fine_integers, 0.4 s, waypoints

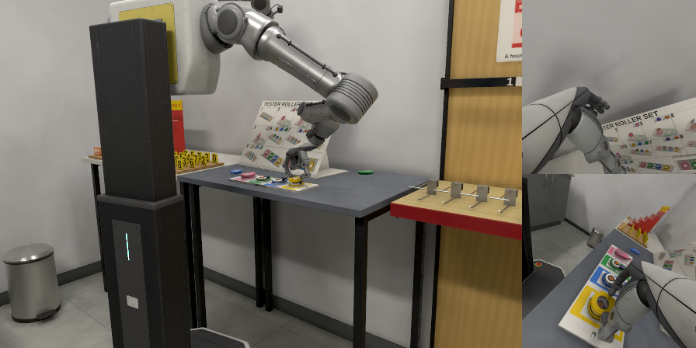R 371 -270 890, -9 2 -100, 22 98 0, 20, tips 15 25 122, 18 74 125, 7 48 68, -12 47 61. L 675 -41 1347, 0 0 -100, -100 0 0, 104, tips 9 10 133, 25 -112 135, 7 -113 135, -11 -113 131. Base. Camera -950 -919 1196, 84 51 -19, 51 -86 -3
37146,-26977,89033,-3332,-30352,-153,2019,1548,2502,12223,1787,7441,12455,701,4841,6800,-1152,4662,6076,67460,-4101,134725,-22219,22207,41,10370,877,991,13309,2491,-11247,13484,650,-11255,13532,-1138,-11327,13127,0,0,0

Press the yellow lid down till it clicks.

37146,-26977,88433,-3374,-30226,-243,613,1647,3837,11905,2020,5949,11850,699,4843,6791,-1155,4665,6068,67444,-4046,134687,-22220,22207,19,10370,877,991,13309,2491,-11247,13484,650,-11254,13532,-1139,-11327,13128,1,-1,2
